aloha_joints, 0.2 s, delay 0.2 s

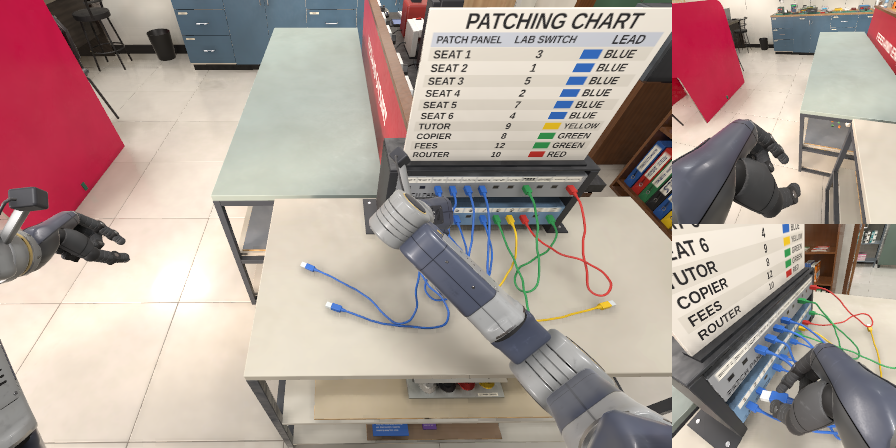R joints 22 44 -61 91 -12 -98 127, 607 -174 999, 64 13 -75, 18 -98 -2, 2, tips 16 34 124, 17 57 125, 7 46 63, -10 43 56, -22 41 51. L joints 71 33 -33 114 45 -94 31, 457 370 1062, 28 -45 -85, -85 -53 0, 15, tips 15 -26 124, 15 -68 126, 6 -43 74, -10 -40 66, -21 -39 60. Torso joints 632. Base. Head 0 47. Camera 113 1 1493, 68 0 -73, 0 -100 0
[1.236, 0.580, -0.578, 1.984, 0.779, -1.641, 0.538, 0.16, 0.015, -0.026, 0.124, 0.015, -0.068, 0.126, 0.006, -0.043, 0.074, -0.010, -0.040, 0.066, -0.021, -0.039, 0.060, 0.393, 0.773, -1.072, 1.587, -0.204, -1.716, 2.222, 0.02, 0.016, 0.034, 0.124, 0.017, 0.057, 0.125, 0.007, 0.046, 0.063, -0.010, 0.043, 0.056, -0.022, 0.041, 0.051, 0.632, 0.000, 0.000, 0.000, -0.001, 0.820]

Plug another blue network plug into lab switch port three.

[1.237, 0.578, -0.578, 1.984, 0.778, -1.640, 0.536, 0.16, 0.015, -0.025, 0.124, 0.015, -0.068, 0.126, 0.006, -0.043, 0.075, -0.010, -0.040, 0.066, -0.021, -0.039, 0.060, 0.375, 0.770, -1.041, 1.468, -0.237, -1.738, 2.315, 0.00, 0.018, 0.045, 0.121, 0.018, 0.045, 0.121, 0.007, 0.045, 0.063, -0.010, 0.044, 0.056, -0.022, 0.042, 0.051, 0.633, 0.000, 0.000, 0.000, -0.004, 0.819]
